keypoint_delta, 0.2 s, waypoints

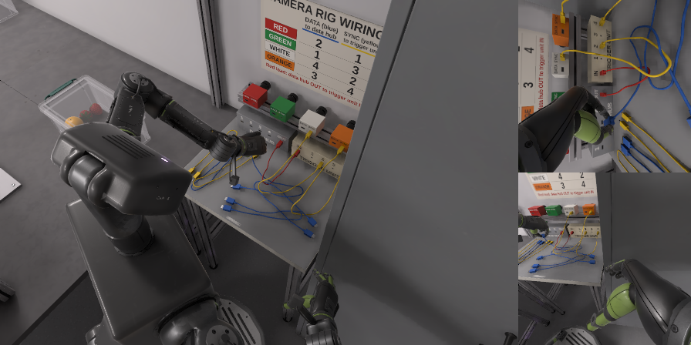R 100 950 312, -44 78 44, 71 0 70, 96, tips 15 -12 123, 21 106 124, 4 106 125, -13 107 122, -28 104 102. L -33 1001 816, -12 79 60, -98 -1 -19, 5, tips 14 -30 124, 16 -55 125, 7 -43 66, -10 -41 58, -22 -40 53. Base. Camera 1085, -1 81 58, 100 1 0

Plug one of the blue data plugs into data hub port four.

R500500500 L488505517544501507535500494t505475491i504523489m500500498r500500499l500499499
